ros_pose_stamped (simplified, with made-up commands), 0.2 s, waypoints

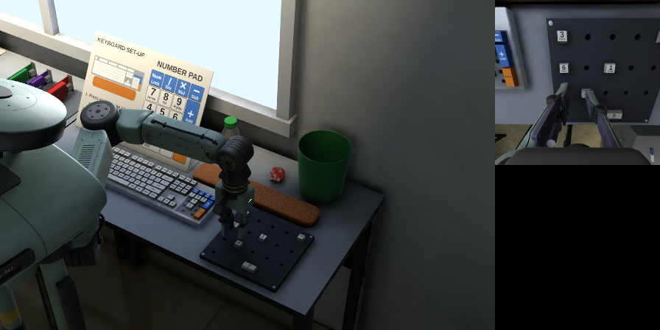R 617 -117 855, 0 1 -100, 17 -98 -1, 28. Base. Camera -333 -977 2169, 57 50 -65, 66 -75 1
pose: {position: {x: 0.6168, y: -0.1169, z: 0.8553}, orientation: {x: -0.996, y: -0.087, z: 0.001, w: 0.004}}
gripper: {position: 0.0281}
base: {forward: 0.0000, left: 0.0000, turn_left: 0.000}

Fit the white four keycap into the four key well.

pose: {position: {x: 0.6126, y: -0.1342, z: 0.8407}, orientation: {x: -0.996, y: -0.087, z: 0.002, w: 0.002}}
base: {forward: -0.0004, left: 0.0003, turn_left: 0.000}
